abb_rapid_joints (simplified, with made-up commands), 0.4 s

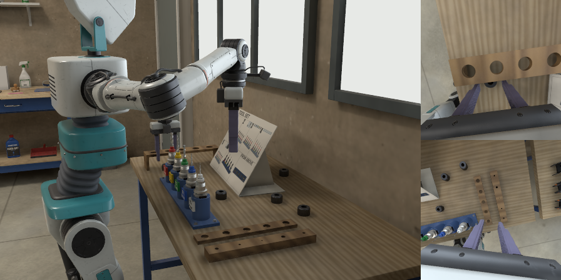R joints 115 84 -95 115 -79 106 -118, 350 -411 293, 0 0 -100, -50 -87 0, 40. L joints 78 64 -98 105 80 -73 126, 422 325 60, 0 0 -100, 99 -13 0, 64. Torso joints 400. Base. Camera -201 -1365 580, 44 87 -24, 89 -45 -1
T_ROB_R: MoveAbsJ [114.8,84.2,-95.4,115.0,-79.2,106.4,-117.6], v10, fine, tool0;
T_ROB_R: g_MoveTo 40.4;
T_ROB_L: MoveAbsJ [78.0,63.6,-98.2,105.4,79.5,-73.0,126.4], v10, fine, tool0;
T_ROB_L: g_MoveTo 63.6;
Set_torso [399.7];
Set_base [0.0,0.0,0.0];

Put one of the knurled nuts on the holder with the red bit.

T_ROB_R: MoveAbsJ [114.8,84.2,-95.5,115.0,-79.2,106.3,-117.6], v10, fine, tool0;
T_ROB_L: MoveAbsJ [75.1,61.3,-101.5,102.0,77.3,-67.6,126.6], v100, fine, tool0;
